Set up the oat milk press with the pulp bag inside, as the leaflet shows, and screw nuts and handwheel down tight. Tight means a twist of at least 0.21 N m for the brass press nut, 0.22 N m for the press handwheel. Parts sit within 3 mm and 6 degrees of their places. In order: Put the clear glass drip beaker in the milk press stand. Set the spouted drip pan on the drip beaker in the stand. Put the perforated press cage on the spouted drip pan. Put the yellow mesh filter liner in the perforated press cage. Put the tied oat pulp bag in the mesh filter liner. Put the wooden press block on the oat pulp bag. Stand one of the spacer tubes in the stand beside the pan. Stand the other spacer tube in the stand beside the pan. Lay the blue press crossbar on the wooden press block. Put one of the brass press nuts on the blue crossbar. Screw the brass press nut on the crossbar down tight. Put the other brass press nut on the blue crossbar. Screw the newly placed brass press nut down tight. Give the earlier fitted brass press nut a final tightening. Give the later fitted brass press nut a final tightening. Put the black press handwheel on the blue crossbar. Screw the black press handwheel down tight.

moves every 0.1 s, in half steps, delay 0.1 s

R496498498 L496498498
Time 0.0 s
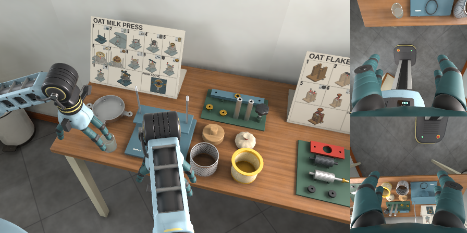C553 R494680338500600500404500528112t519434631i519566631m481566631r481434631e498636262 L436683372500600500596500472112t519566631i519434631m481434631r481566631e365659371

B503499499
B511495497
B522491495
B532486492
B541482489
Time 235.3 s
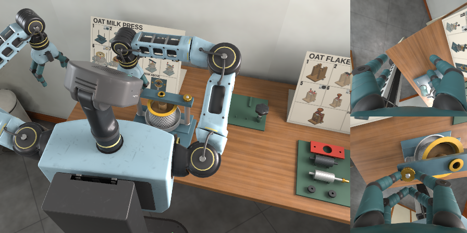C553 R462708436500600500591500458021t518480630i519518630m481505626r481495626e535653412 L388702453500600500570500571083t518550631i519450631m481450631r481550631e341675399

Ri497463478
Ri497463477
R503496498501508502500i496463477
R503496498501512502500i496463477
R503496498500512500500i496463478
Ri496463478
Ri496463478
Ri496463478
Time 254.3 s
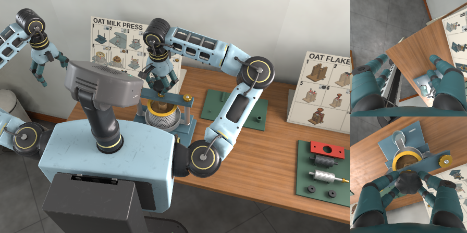C553 R486699435499600500421499561036t519474630i519526631m481527631r481474630e556659405 L388702453500600500570500571083t518550631i519450631m481450631r481550631e341675399

R501498497500548500500t499514496i502477492m502476492r502522493e499486494
R501498497500596500500t499515496i502477492m502476492r502523493
R501498497500632500500i502477492m502476491r502523492
R501498497500648500500i502477492m502476491r502523492e496470486
R501498497500652500500i502477492m502476491r502523492
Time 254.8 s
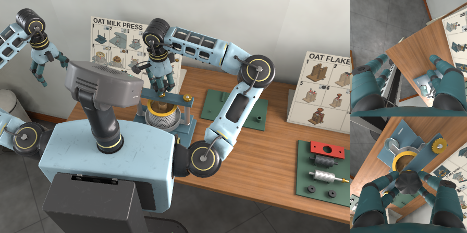C553 R486699435500600500472500596036t519474630i519526630m481526630r481474630e555655403 L388702453500600500570500571083t518550631i519450631m481450631r481550631e341675399

R501498497501654502500i502477492m502476492r502523493
R501498497501654502500i502477492m502476492r502523493e493468481
R501498497501654502500i502477492m502476492r502523493
R499498498500654500500i502477492m502476492r502523493
R499498498500654500500i502477492m502476491r502523492e487466482
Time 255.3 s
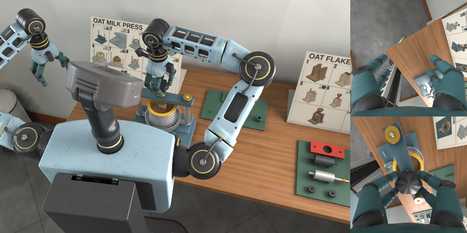C553 R486699435500600500572500569036t519474630i519526631m481526630r481474631e554649399 L388702452500600500570500571083t518550631i519450631m481450631r481550631e341675399

R500498500500654500500i502477492m502476491r502523492
R502498499502654499500i502477492m502476491r502523492
R502498499502656499500i502477492m502476491r502523492e485464479
R502498499500656500500i502477492m502476491r502523492
R502498499500654500500i502477492m502476491r502522492e480460475
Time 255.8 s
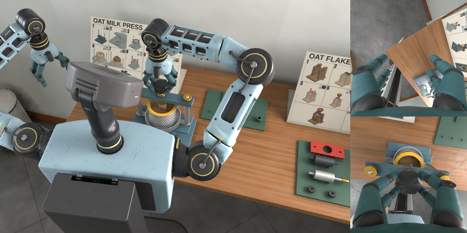C553 R486700435501600500594499467036t519474630i519526631m481526630r481474631e551642395 L388702452500600500570500571083t518550631i519450631m481450631r481550631e341675399

R502498499500654500500i502477492m502476491r502522492
R502498499501654497500i502477492m502476491r502523492
R502498499499654498500i502477492m502476491r502522492e471460471
R502498499500654500500i502477492m502475491r502522492
R502498499500654500500i502477492m502476491r502522492e478472476
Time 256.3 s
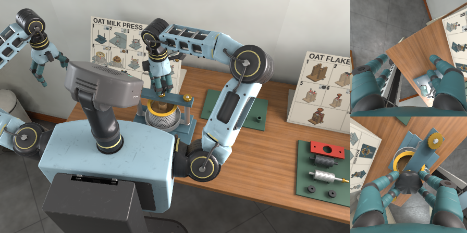C553 R486700435500600499513499401036t519474630i519526631m481527630r481474630e547634389 L388702452500600500570500571083t518550631i519450631m481450631r481550631e341675399

R503498498502654499500i502477492m502475491r502522493e489488490
R503498498499654498500i502477492m502475491r502522493e500500500
R503498498500654500500i502477492m502476491r502522493e500500500
R502498496500654500500i502477492m502476491r502522493e501500502
R502498496500654500500i502477492m502476491r502522493e501502502
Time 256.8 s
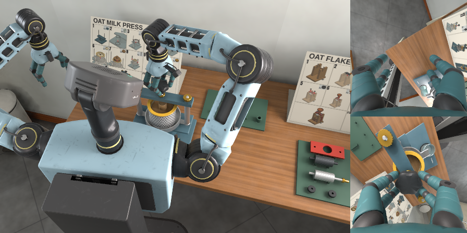C553 R486700435500600500418500443036t519474630i519526631m481527630r481474630e546632387 L388702453500600500570500571083t518550631i519450631m481450631r481550631e341675399

R501498497500646500500i502477492m502476491r502522493
R501498497498606501500i502477492m502476491r502522492
R501496497500558500500i502477492m502476491r502522492
R501496497500522500500i502477492m502476492r502522493
Ri502477492m502476491r502523492
